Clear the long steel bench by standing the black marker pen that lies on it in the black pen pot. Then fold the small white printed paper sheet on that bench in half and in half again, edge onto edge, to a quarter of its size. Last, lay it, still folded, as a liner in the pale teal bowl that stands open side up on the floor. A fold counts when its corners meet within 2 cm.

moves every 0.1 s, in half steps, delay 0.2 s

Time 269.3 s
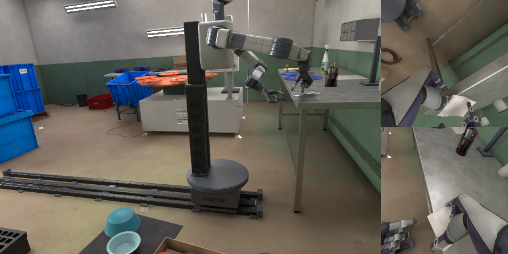C518 R661578634466594507581526553069t515488623i515601625m506544574r490540567l479539560e604511556 L641589645597500474501400503002t515466624i516440626m506456574r490460566l479461559e625548727

R501520490
R499520490
R498516494i500505498
R500510496i500506498
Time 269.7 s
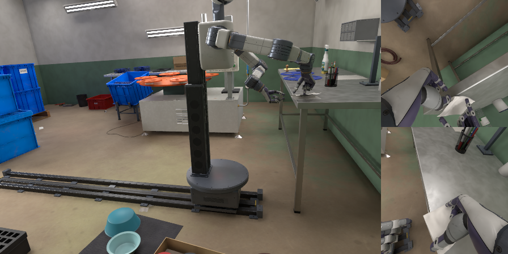C518 R663582633466594507581525553069t515488623i515601625m506544574r490540567l479539560e604514558 L641589645597500474501400503002t515466624i516440626m506456574r490460566l479461559e625548727

R500508498i500507498
hold
Ri499505498
hold
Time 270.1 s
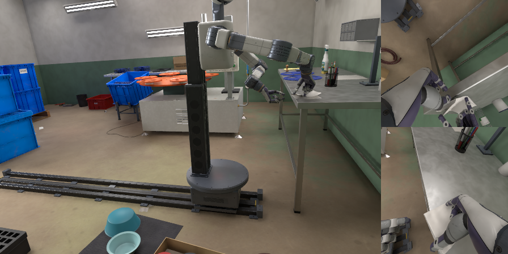C518 R663583632467594507581524553071t515488623i516605624m506544574r490540567l479539560e603515557 L641589645597500474501400503002t515466624i516440626m506456574r490460566l479461559e625548727

R498506500
hold
Ri499500500
R500502500
R500496500i499499500
R504482502
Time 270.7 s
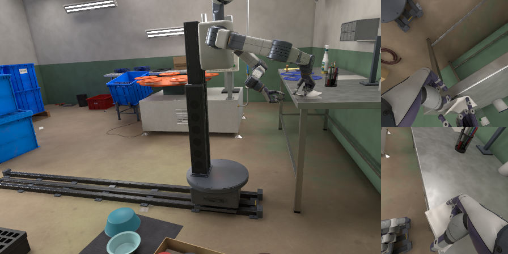C518 R663583632467594508581524554073t515488623i515608623m506544574r490540567l479539560e603515557 L641589645597500474501400503002t515466624i516440626m506456574r490460566l479461559e625548727

R510464505i499498501
R524458507i500499501
R538466510
R540482508i501499501
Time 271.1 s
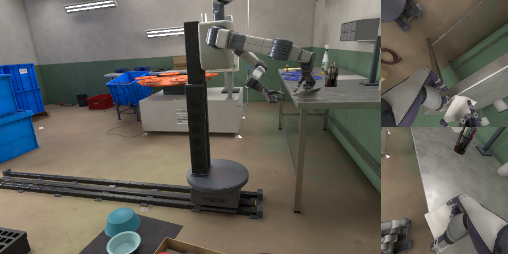C518 R664579632466594507581525553072t515488623i514607623m506544574r490540567l479539560e604513557 L641589645597500474501400503002t515466624i516440626m506456574r490460566l479461559e625548727

R530490506
hold
R504498500
hold
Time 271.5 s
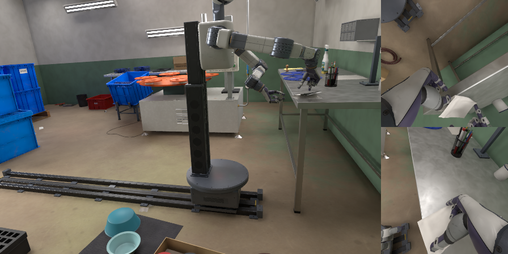C518 R671575634466594507581526553072t515488623i515605624m506544574r490540567l479539560e607511562 L641589645597500474501400503002t515466624i516440626m506456574r490460566l479461559e625548727

hold
hold
hold
hold
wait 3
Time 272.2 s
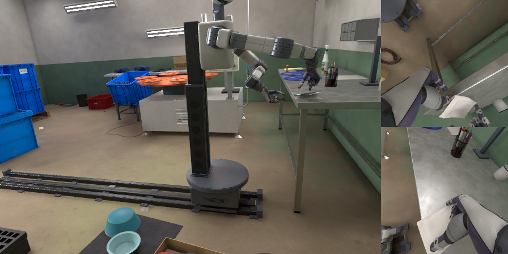C518 R671575634466594507581525553072t515488623i515606624m506544574r490540567l479539560e607511563 L641589645597500474501400503002t515466624i516440626m506456574r490460566l479461559e625548727

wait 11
R498512498502500496500
R498524496504500494500
R496532492504500494500
R496528492e492510492
R497522490
R497518488
